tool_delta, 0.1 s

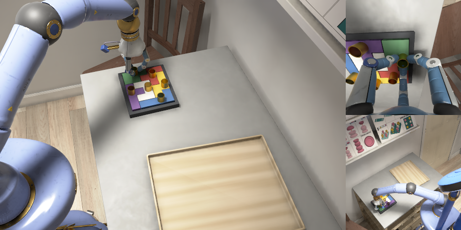R -131 817 839, 1 100 -1, 26 1 96, 19, tips 0 -19 144, 15 8 144, -14 8 144. Base. Camera 864, 1 79 61, 100 -1 0

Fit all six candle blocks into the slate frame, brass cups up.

R501499500500500500486t500511495i487492493m513493493
